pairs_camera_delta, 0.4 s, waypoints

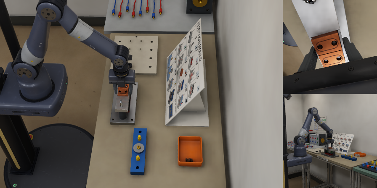R -80 -13 1880, 3 64 77, 100 2 -6, 56. Base. Camera 1523, -4 -64 -77

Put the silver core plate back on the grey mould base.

position x=+0 y=+1 z=+1 rotation rx=+0.2 ry=+0.0 rz=+0.0 grip=-11 | base forward=+0 left=+0 turn_left=+0.0
